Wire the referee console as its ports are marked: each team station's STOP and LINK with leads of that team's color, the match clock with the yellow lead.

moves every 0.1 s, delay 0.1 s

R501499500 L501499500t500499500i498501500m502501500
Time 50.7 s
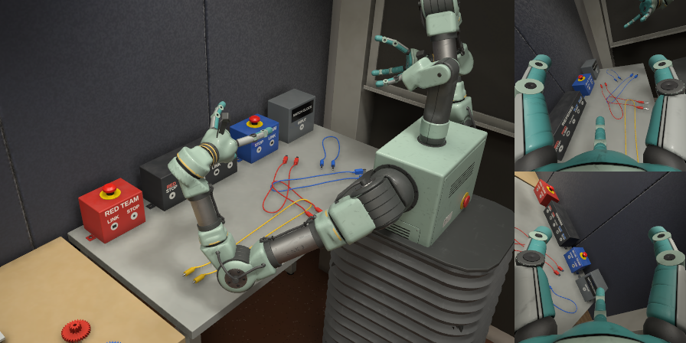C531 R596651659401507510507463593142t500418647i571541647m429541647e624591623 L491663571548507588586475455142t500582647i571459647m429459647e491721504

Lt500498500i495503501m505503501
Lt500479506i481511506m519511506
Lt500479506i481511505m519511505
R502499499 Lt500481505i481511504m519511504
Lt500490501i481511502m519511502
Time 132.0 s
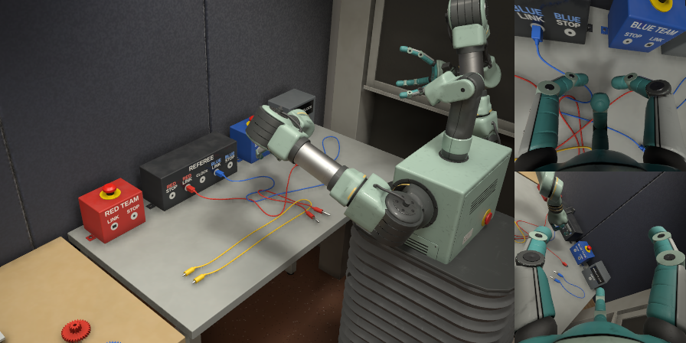C531 R613656650401507515512463592142t500418647i571541647m429541647e640596611 L517723646470575559534450580035t500527639i525486646m518510595e510650551

L548501508497533516500
L548501508497533516500
L548503507497533516500
L548504507496533516500
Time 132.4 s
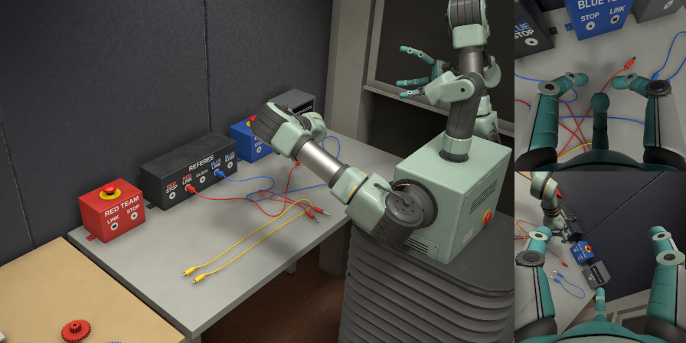C531 R613656650401507515512463592142t500418647i571541647m429541647e640596611 L531724649479573565567462564035t500527639i525486646m518510595e513649555

L548506507496533516500
L547507507496533516500
L541507506497529514500
L533505505498523511500
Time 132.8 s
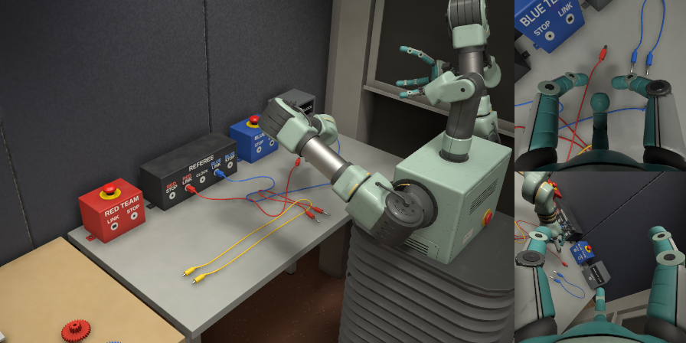C531 R613656650401507515512463592142t500418647i571541647m429541647e639596611 L546726651490573568590478538035t500527639i525486646m518510595e518649560

L521503503499515507500
hold
hold
hold
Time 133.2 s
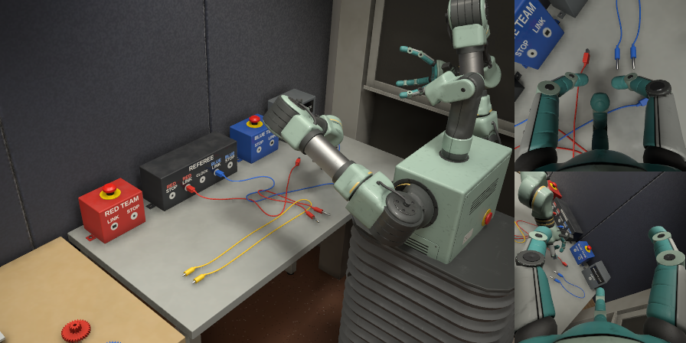C531 R613656650401507515512463592142t500418647i571541647m429541647e639596611 L551727653494573568595484526035t500527639i525486646m518510595e520649562

hold
hold
B504500500
B514500500
B527500500
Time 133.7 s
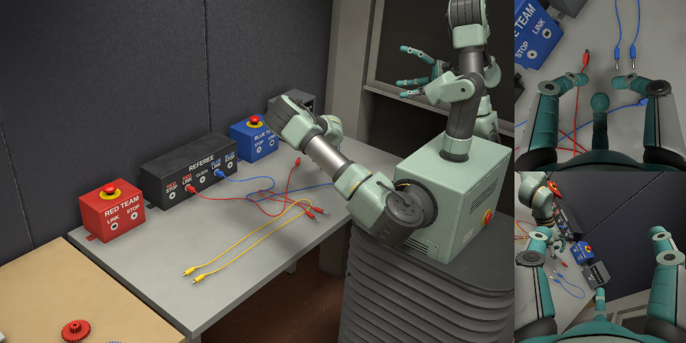C531 R613655650401507515512463592142t500418647i571541647m429541647e638596613 L551727653494573568595484526035t500527639i525486646m518510595e518649564

L497501501 B536499500
B537499501
B530500501
B516500500
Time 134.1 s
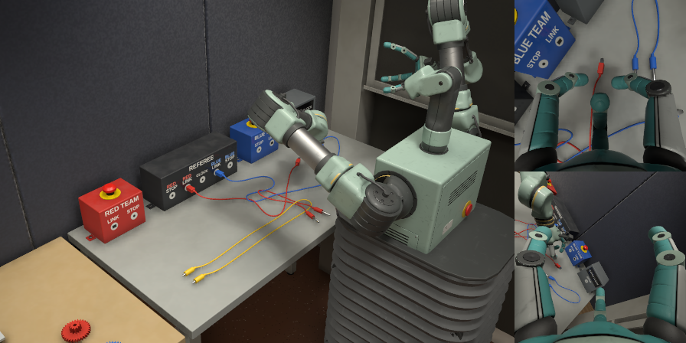C531 R600657663401508515511464593142t500418647i571541647m429541647e627596623 L538729665494574567595483526035t500527639i525486646m518510595e508649573

hold
hold
hold
hold
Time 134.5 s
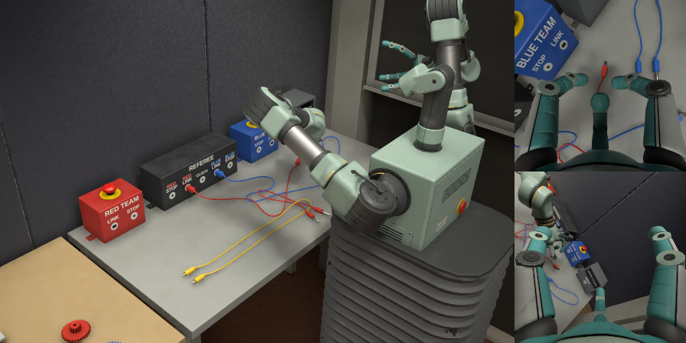C531 R603655660401506515512463592142t500418647i571541647m429541647e628596622 L540726663494573568595484526035t500527639i525486646m518510595e508648574

hold
hold
hold
hold
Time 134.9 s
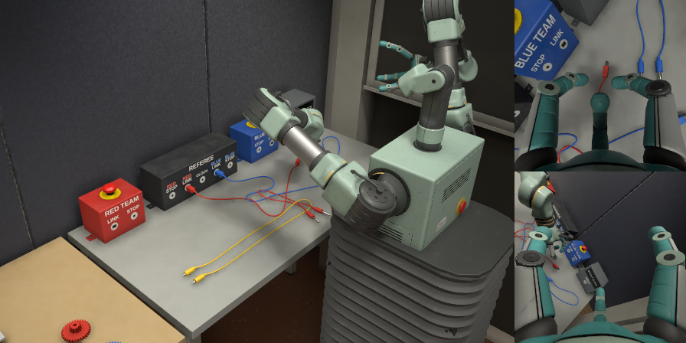C531 R600656662401507515511463592142t500418647i571541647m429541647e627596623 L538728665494573568595483526035t500527639i525486646m518510595e508649574

hold
hold
hold
R499499499
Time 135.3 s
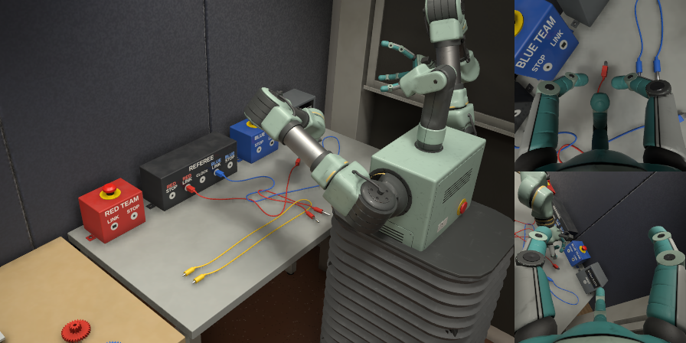C531 R601656661401507515512463592142t500418647i571541647m429541647e627596623 L539727664494573568595484526035t500527639i525486646m518510595e508649574

hold
L501498498
hold
hold
